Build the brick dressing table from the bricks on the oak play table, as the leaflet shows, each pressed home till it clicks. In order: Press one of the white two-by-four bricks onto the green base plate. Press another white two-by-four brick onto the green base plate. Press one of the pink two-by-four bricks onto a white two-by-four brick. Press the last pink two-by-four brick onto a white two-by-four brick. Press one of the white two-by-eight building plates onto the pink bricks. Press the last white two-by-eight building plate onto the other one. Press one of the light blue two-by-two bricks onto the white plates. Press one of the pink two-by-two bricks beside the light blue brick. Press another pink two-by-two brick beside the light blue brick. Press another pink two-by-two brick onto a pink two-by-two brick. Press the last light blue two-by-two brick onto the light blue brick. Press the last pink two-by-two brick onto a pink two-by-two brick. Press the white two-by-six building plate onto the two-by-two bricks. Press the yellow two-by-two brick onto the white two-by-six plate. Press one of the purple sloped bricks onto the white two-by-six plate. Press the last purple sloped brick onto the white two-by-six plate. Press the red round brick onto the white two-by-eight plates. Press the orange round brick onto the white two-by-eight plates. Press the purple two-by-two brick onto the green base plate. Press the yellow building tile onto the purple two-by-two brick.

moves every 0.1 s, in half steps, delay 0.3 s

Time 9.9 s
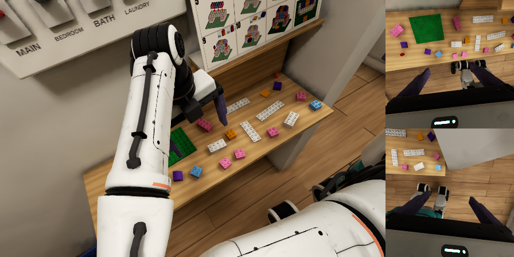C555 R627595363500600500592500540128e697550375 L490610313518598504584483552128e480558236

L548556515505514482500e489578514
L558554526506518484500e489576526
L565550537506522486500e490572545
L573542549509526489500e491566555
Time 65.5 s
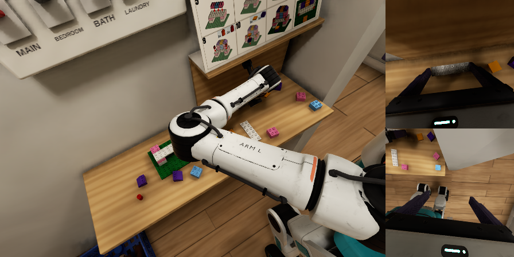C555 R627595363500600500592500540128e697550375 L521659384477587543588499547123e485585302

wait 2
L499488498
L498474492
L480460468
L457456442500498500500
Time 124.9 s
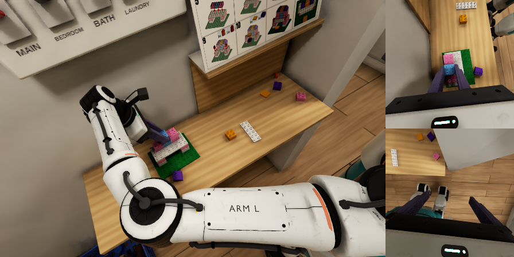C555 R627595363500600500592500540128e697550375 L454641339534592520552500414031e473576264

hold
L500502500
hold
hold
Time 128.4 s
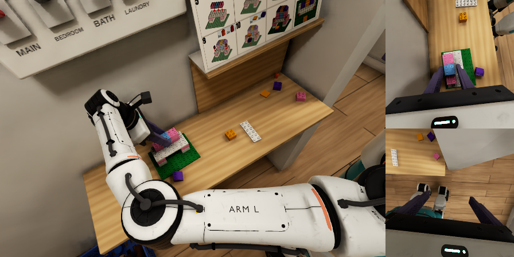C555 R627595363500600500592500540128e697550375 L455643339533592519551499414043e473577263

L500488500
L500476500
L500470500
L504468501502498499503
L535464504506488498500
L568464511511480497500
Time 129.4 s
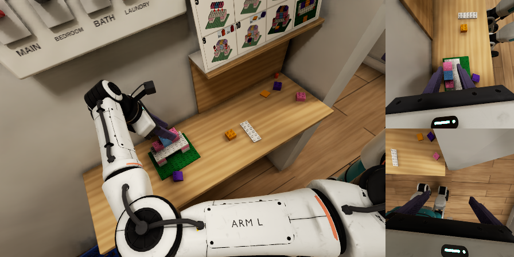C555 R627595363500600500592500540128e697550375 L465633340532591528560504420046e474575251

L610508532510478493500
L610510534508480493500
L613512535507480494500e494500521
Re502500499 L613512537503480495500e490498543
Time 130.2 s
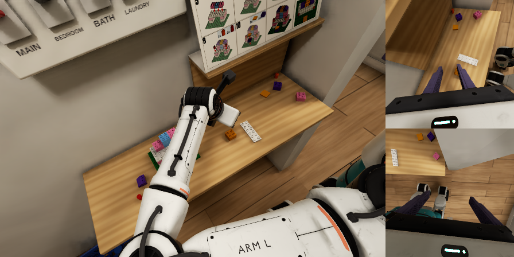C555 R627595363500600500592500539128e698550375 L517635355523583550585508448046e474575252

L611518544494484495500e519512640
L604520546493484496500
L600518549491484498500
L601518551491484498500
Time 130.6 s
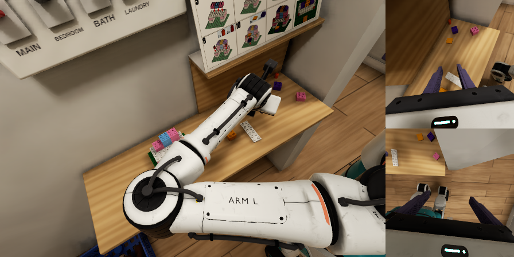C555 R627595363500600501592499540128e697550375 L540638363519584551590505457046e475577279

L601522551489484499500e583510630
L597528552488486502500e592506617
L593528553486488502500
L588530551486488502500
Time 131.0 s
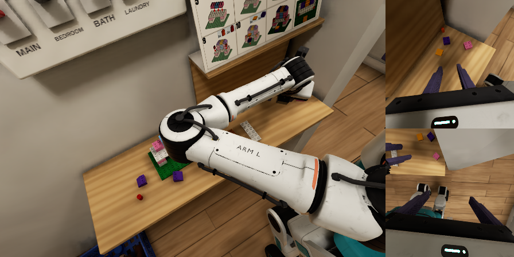C555 R627595363500600501592499540128e697550375 L563642374514587547595501469046e490580310

L568530540490490501500
L544526527494496500500
L519516513
L505506503500500500500
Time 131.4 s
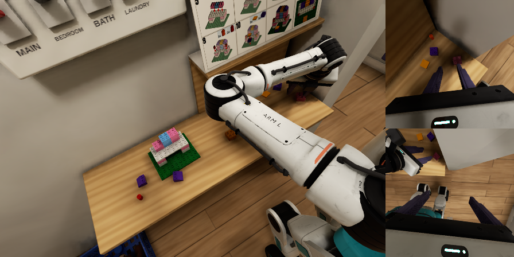C555 R627595363500600501592499540128e697550375 L583649385508592539598500478046e511583329

hold
hold
L498500501
hold
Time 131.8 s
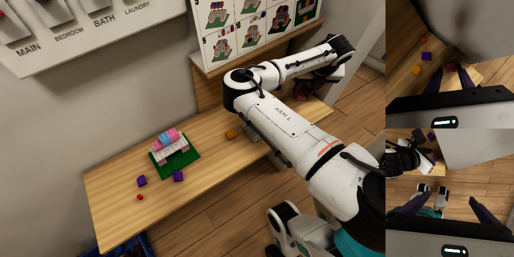C555 R627595363500600501592500540128e697550375 L587652388507593537598500480046e514584330

hold
hold
L504516501
L507532504
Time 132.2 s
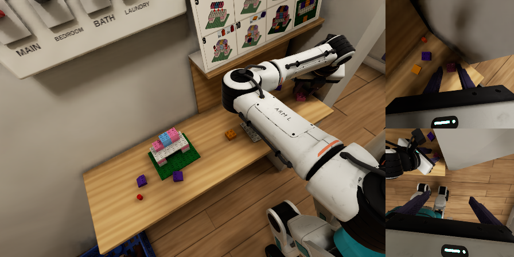C555 R627595363500600500592500540128e697550375 L586652388507593537598500480046e514584330

L506538505
L502534506
L502526506
L501516504
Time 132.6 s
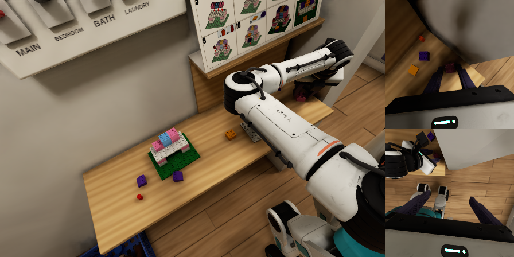C555 R627595363500600500592500540128e697550375 L587657389507593537598500480046e516587330

hold
hold
L502502499500502500460
L502502499500502500460
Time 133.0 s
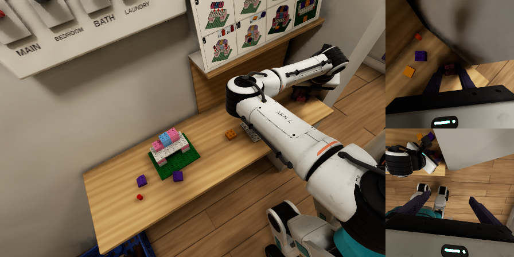C555 R627595363500600501592500540128e697550375 L588661389507593537598500480046e516589330

L500502500499500498460
hold
L500500500500500500466
hold
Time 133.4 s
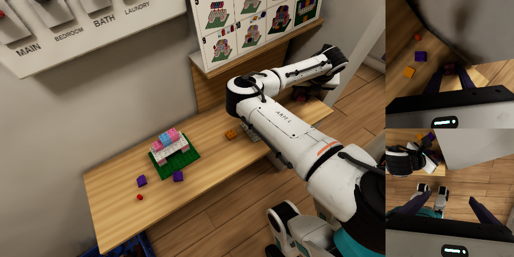C555 R627595363500600501592500540128e697550375 L588661389508593537598500479034e516589330

hold
hold
L499486498e498486501
L495470491e489478497
L474464468503508503500e464476484
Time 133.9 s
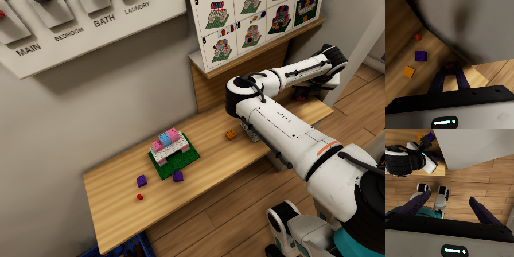C555 R627595363500600500592500540128e697550375 L588661389508593537598500479031e516589330

L448466445504516505500e433472464
L425472431504520507500
L411476427504522507500
L402480425502522506500
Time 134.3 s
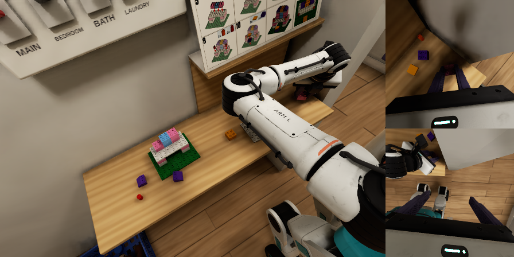C555 R627595363500600500592500540128e698550375 L582654383509592538596502473031e508584326

L396480425502522506500
L391482430502522506500e416470375
L390482439499520504500
L389480444499520502500
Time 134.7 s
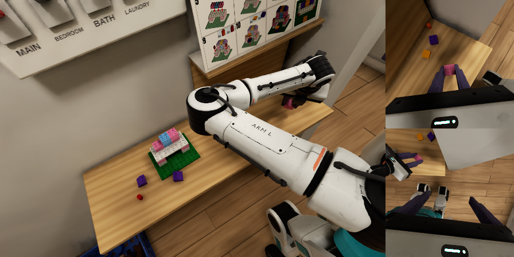C555 R627595363500600500592500540128e698550375 L564649368511591540591507459031e487580306

L386478449499520502500
L384480454499518502500
L381484459499518502500
L378488457497518503500
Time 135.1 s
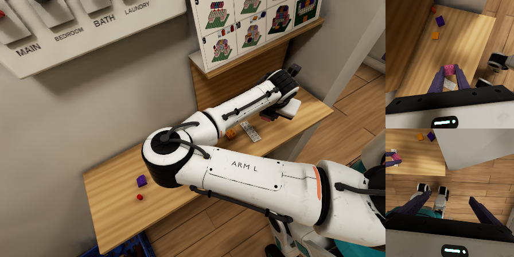C555 R627595363500600500592500540128e698550375 L540645355515591539583509445031e474575274

L377488458496518501500
L376486462496518501500
L378482468498518501500
L379482474496518499500
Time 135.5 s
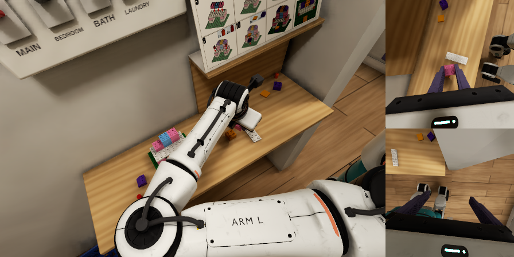C555 R627595363500600500592500540128e698550375 L513641345519592535575509434031e475574249

L376484477496518499500
L376486483496518499500
L375488487496516499500
Re502500499 L381492492494514500500e490490557
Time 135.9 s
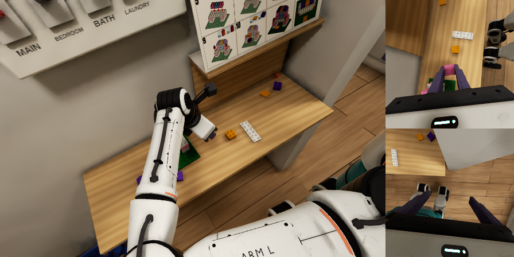C555 R627595363500600500592500540128e698550375 L486637338525592530565507425031e476574243

L388498494494514500500
L410504498494512500500
L437514498496508501500
L462512499497504503500
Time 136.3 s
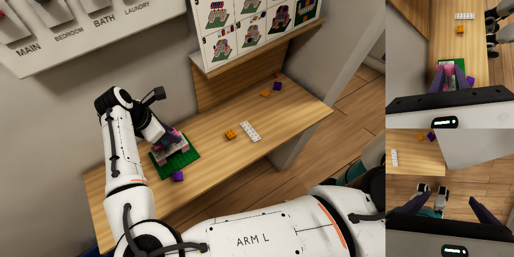C555 R627595363500600501592500540128e698550375 L459635335531592524556503417031e474573255

L485506500
hold
hold
hold
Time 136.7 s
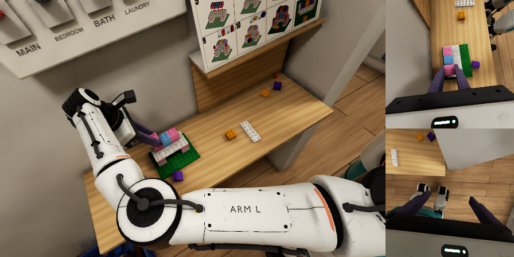C555 R627595363500600501592500540128e698550375 L447636334533592520552500414031e473573264

hold
hold
L501510502
L502520501
L502524501499502498500
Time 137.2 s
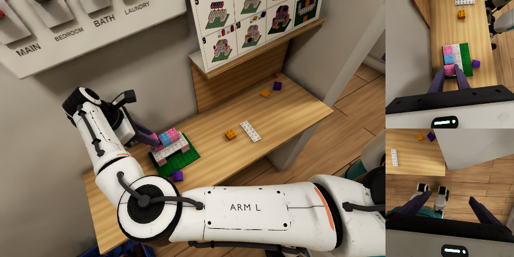C555 R627595363500600500592500540128e698550375 L447637334532593520552500414031e473573264

L502520499
L502514499500500500500
L504508501
L504504501
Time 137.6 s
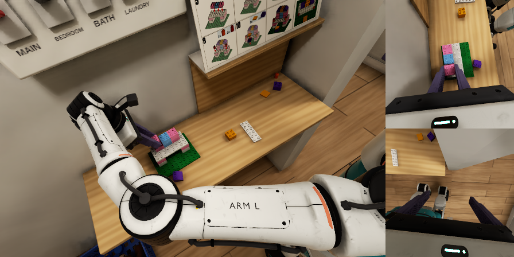C555 R627595363500600500592500540128e698550375 L447641335533592519551499414031e473575265

L502504499
hold
hold
hold
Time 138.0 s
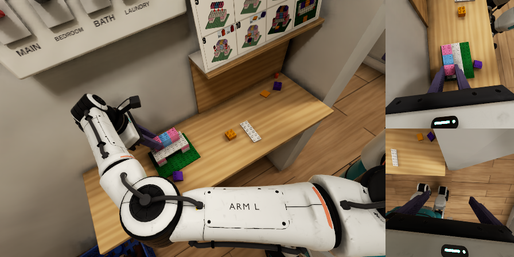C555 R627595363500600500592500540128e698550375 L448642335533592519551500414031e473575264

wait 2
L498504499
L497504497
L498504499
L500506500
L501512502
L501518502
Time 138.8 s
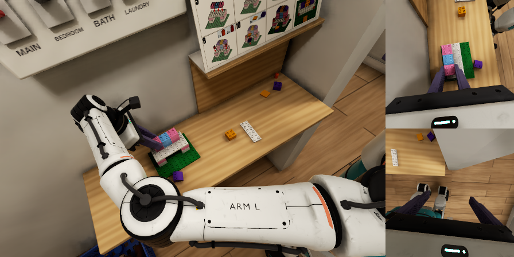C555 R627595363500600500592500540128e698550375 L448643335533592520551500414031e473575264

L501526502
L501530502
hold
L501532502
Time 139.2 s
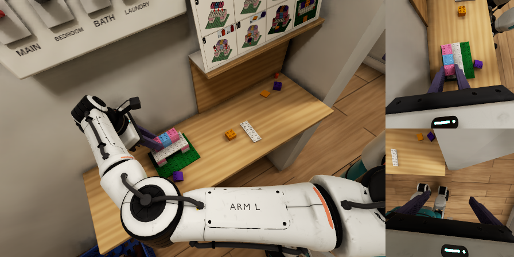C555 R627595363500600501592500540128e698550375 L448643335533592520551500414031e473576264

hold
hold
L500518500
L498506501498500501515
L498504501498500501512
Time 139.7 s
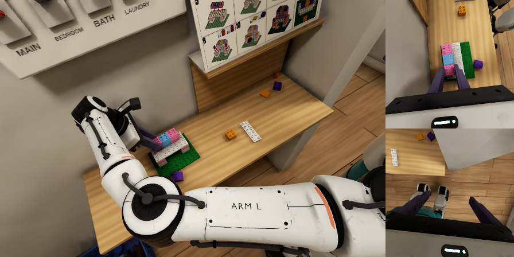C555 R628595363500600501592500540128e698550375 L448643335533592520552500414031e474576264

hold
hold
hold
hold
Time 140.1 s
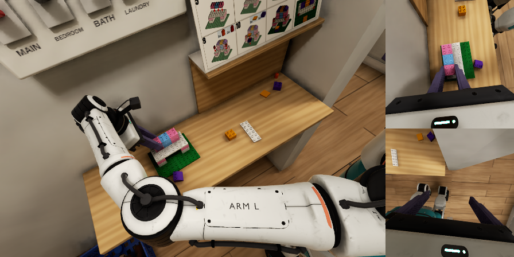C555 R627595363500600500592500539128e698550375 L448643335533592519551500414031e473576264

hold
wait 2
L501486502
L503472503502500501500
L502468501
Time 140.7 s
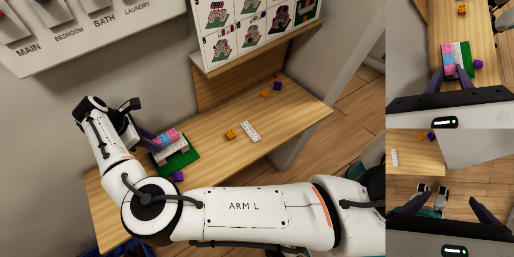C555 R627595363500600501592500540128e698550375 L448644335533592519552499414043e473576264

Re502500499 L506470500500500500540e501486496
L540476515507502494540e501490481
L581484532516502491540e501500460
L605500537516502491540e501506456
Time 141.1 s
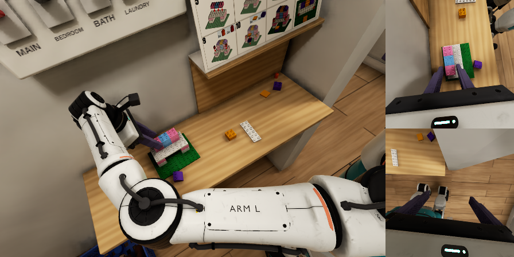C555 R627595363500600500592500540128e698550375 L448638335532592520552501414043e473574263

L618512540513504494540e502506466
L628522537508504498531
L631528532502504501500
L626526529499504502500
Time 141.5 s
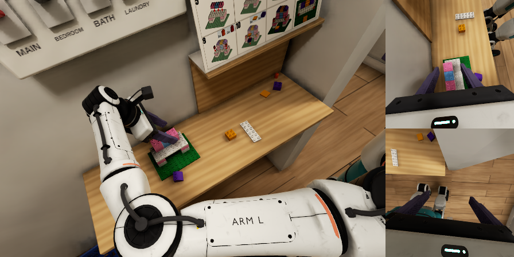C555 R627595363500600500592500540128e698550375 L466636342537589528550506414083e474574255

L623526526495506506500
L623528521492506509500e495498547
L628530516488506510500e497494568
L625532513485506513500e503496587
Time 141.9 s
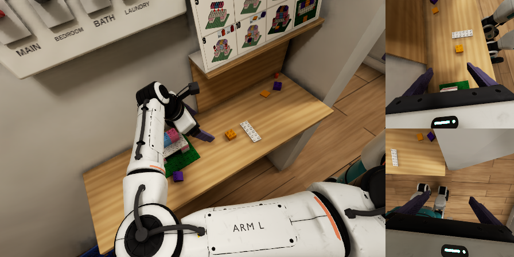C555 R627595363500600500592500540128e698550375 L494642349536589528547508412110e474575257

L614536510484506515500e510498602
L585532506487504512500
L556524500492502507500
L526514496
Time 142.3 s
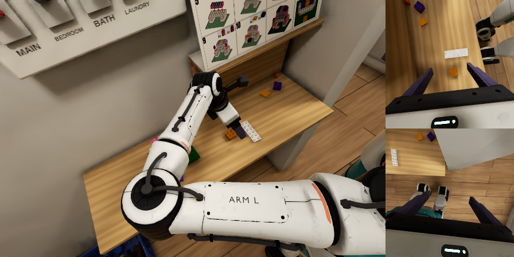C555 R627595363500600501592499540128e698550375 L522649352528594517543504410110e475574275

L508504498498500501500
hold
hold
hold
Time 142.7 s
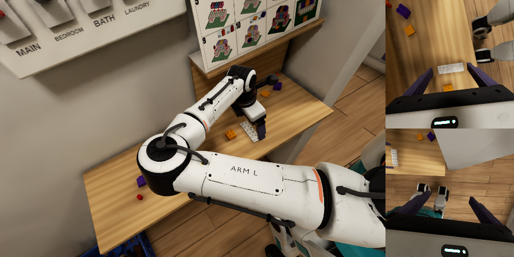C555 R627595363500600501592500540128e698550375 L532653352523597511541501409110e476575283

L498500499499500498500
L495500497
L498508499
L500520500
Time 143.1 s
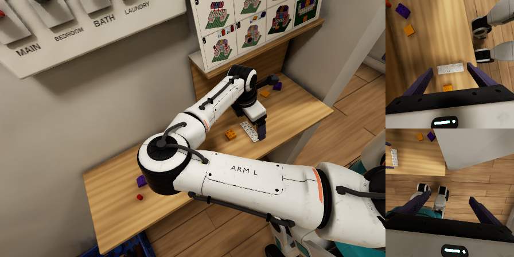C555 R627595363500600500592500540128e698550375 L532653352524597511541500409110e476575283

L504530501
L504532501
L504524501
L502512501
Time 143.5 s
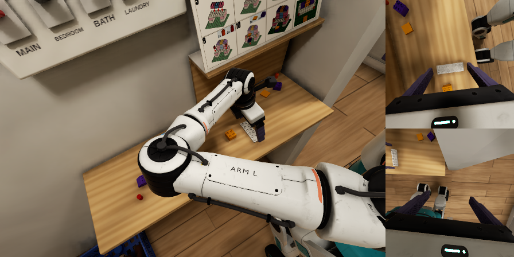C555 R627595363500600500592500540128e698550375 L532657352524596511541500409110e476577283

L501504502
hold
hold
L500500500500500500460
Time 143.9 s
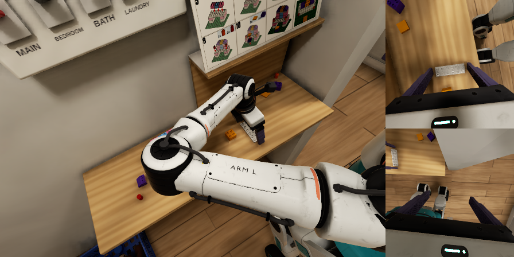C555 R627595363500600500592500540128e698550375 L532660352524596511541500409110e477578284

L500500500500500500460
L500500500500500500460
hold
L500500500500500500460
L500500500500500500490
L500500500500500500490
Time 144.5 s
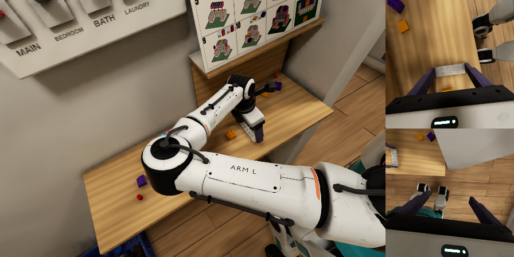C555 R627595363500600500592500540128e698550375 L532660352524596511541500409095e477578284

L500500500500500500490
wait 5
L498482499
L490464495500496500500
L473450485498482501500
Re500500500 L450446473495466504500e489470451
L431446466493450504500
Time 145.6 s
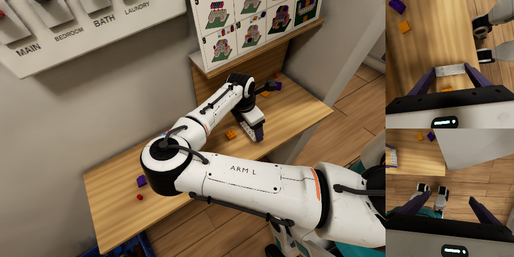C555 R627595363500600500592500540128e698550375 L532657352524596511542500409095e476577282

L418450462491440505500
L410460464493438504500
L406470472495438506500
L403474477495436506500
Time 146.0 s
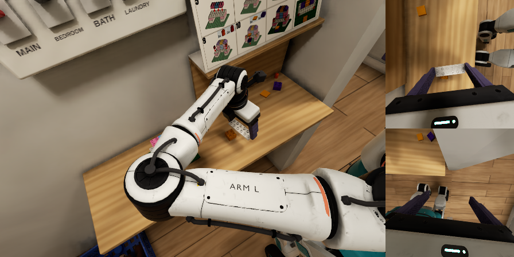C555 R627595363500600500592500540128e698550375 L517645345517598514572498430095e474572268

L400474480497436505500
L397474485501438504500
L396474487503438503500
L393476492503438503500
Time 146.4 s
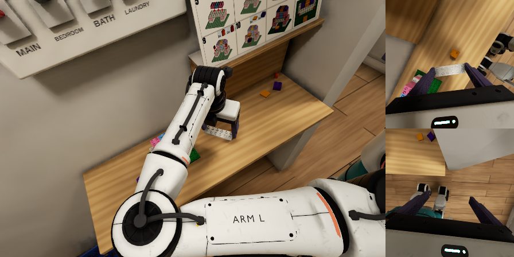C555 R627595363500600500592500540128e698550375 L496638339506598517596499472095e474571255

L389478500505438503500
L389484504507440502500
L393492507509444503500e502492501
L423504507507458502500
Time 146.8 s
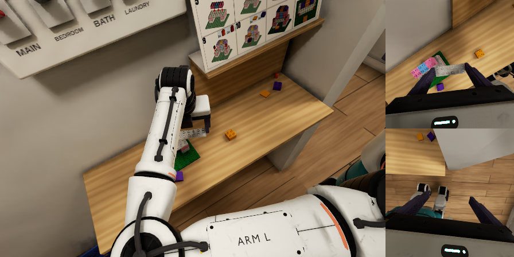C555 R627595363500600500592500540128e698550375 L472633338495598520598500520095e475572249

L452512506505474503500
L478512503
L494504502502498501500
hold
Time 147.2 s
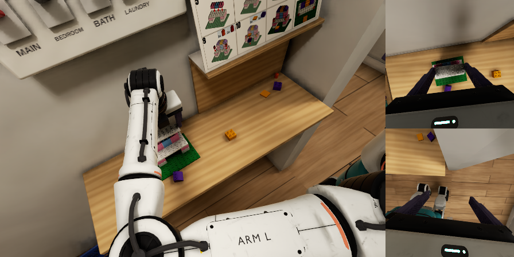C555 R627595363500600501592500540128e698550375 L455633339487597522586500551095e475571250

hold
hold
hold
hold
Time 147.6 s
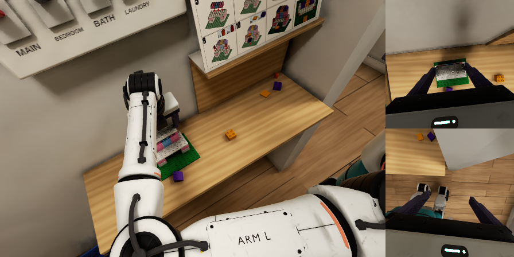C555 R627595363500600500592500540128e698550375 L454634339487596523586499552095e475571250

L498510501
L496518501498500501500
L496518501
L496512501
L498506501
hold
